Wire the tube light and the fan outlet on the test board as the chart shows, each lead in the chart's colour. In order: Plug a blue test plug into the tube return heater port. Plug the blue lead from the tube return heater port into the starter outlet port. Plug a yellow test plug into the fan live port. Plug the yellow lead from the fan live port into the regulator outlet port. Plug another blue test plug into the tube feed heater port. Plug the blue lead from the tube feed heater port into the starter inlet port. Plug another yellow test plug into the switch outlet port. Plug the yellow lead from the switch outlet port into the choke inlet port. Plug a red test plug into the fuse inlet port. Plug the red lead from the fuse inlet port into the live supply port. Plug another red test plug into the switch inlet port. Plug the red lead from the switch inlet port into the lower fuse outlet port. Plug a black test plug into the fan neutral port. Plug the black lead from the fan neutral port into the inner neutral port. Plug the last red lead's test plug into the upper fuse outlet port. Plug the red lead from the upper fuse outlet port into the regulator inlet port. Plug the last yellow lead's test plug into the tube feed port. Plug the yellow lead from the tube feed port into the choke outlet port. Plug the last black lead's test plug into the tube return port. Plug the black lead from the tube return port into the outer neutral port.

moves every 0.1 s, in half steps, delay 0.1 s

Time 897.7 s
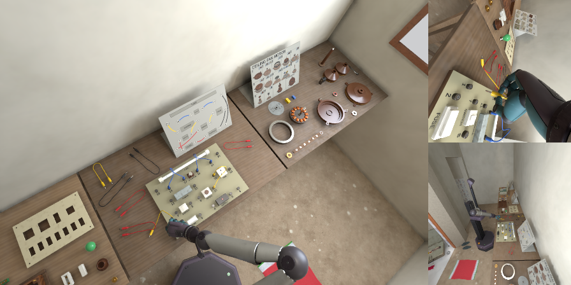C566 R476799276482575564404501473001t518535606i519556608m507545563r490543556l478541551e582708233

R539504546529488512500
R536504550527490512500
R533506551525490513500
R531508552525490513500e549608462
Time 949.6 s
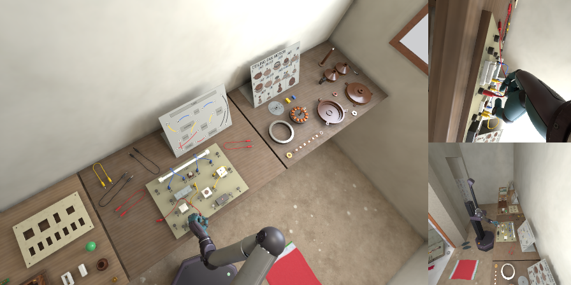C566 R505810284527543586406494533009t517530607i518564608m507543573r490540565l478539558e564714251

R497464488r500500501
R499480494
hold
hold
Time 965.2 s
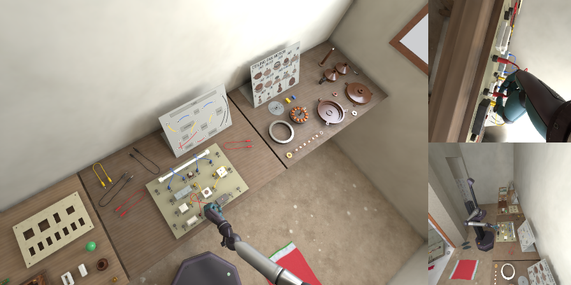C566 R522816300514548586402497517000t517535606i519555608m507545563r490543556l478542551e605750203

hold
Rt503518490i504483489
Rt503519489i504482488
R499502498
R499504498
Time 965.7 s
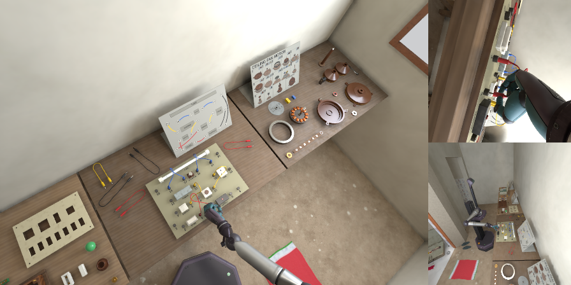C566 R522816300514548586402497517000t516536606i519555608m507545563r490543556l478542551e605750203

R500506500
R500508500
R502508499
R502510499
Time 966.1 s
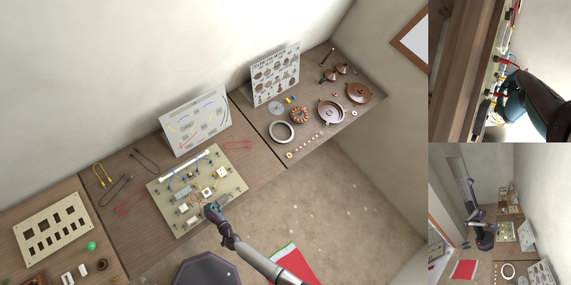C566 R522817300514548587402497517000t515536606i519555608m507545563r490543556l478542551e605751203

R502510499
R502512499
R500510500
R500510500
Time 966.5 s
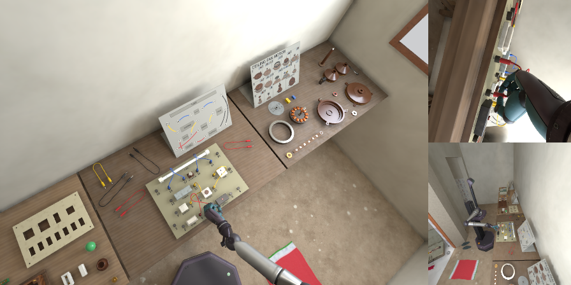C566 R522818300514548587402497517000t515536606i519555608m507545563r490543556l478542551e605752203

R499512498
hold
R499512498
R500514500
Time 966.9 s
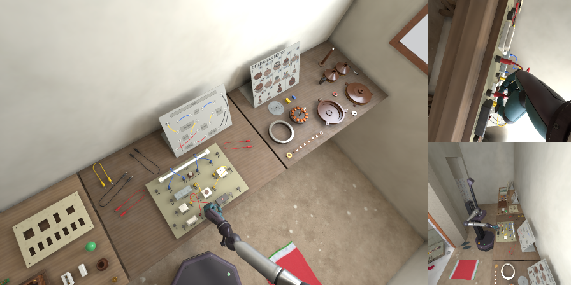C566 R522818300514548587402497517000t515536605i519555608m507545563r490543556l478542551e605752203

R500516500
R499516498
R501518497
R500500500
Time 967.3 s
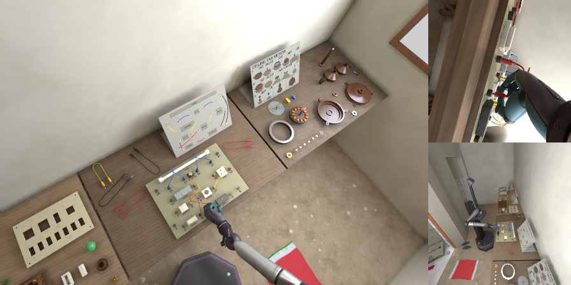C566 R522818300514548587402497517000t513536605i519555608m507545563r490543556l478542551e605753203

hold
hold
hold
hold
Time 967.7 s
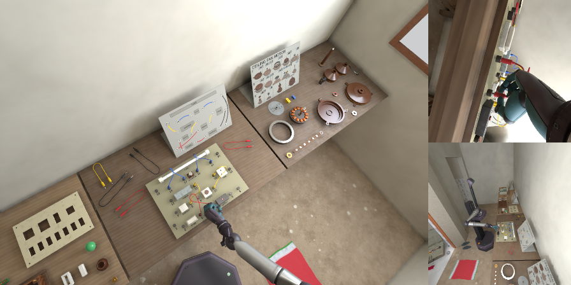C566 R522818300514549586402497517000t514536605i519555608m507545563r490543556l478542551e605752204

R499502498
hold
R498504496
R498506496
R498508496
R499510498
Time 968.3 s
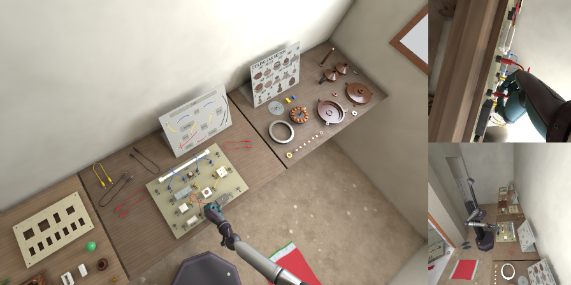C566 R522818300514548587402497517000t514536605i519555608m507545563r490543556l478542551e605752203

R499510498
R499512498
hold
R501514497
R500516500
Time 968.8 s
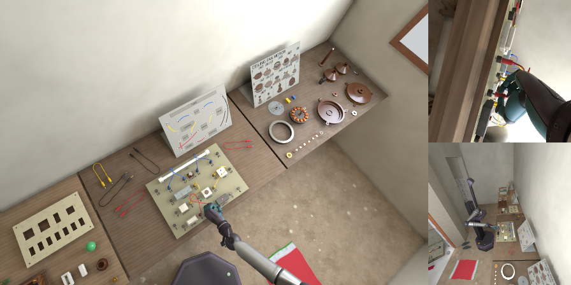C566 R522818300514548587402497517000t513536605i519555608m507545563r490543556l478542551e605753203

R500518500
R500518500
R502518499
hold
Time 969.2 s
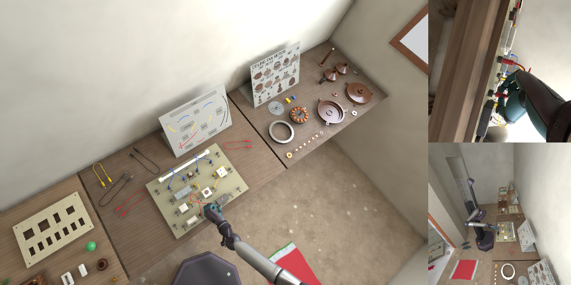C566 R522819300514548587402496517000t513536605i519555608m507545563r490543556l478542551e605753203

R502516499499500498500
hold
hold
hold
